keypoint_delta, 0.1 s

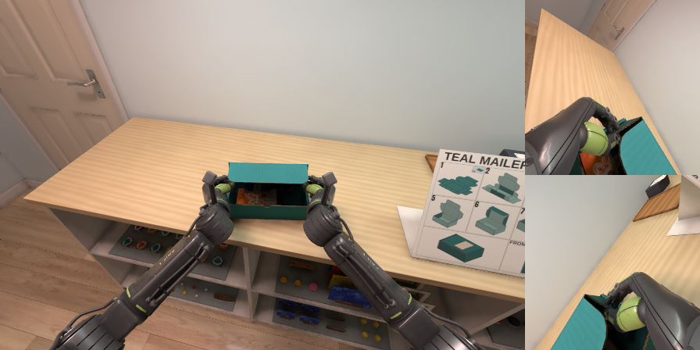R 131 475 512, -47 27 84, 88 24 42, 2, tips 16 40 123, 24 55 125, 5 59 125, -10 43 55, -22 42 51. L -96 478 517, 51 27 82, 86 -24 -45, 2, tips 15 -40 123, 23 -56 124, 6 -58 125, -10 -42 56, -22 -42 51. Base. Head 0 41. Camera 1449, 0 66 75, 100 0 0

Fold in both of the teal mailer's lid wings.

R504501502498502497489501494t507528486i497488495m500483492r500500500l500500500 L497500502502501497511500494t506472486i498510496m499517492r500500501l501501501 B500500500 E501500
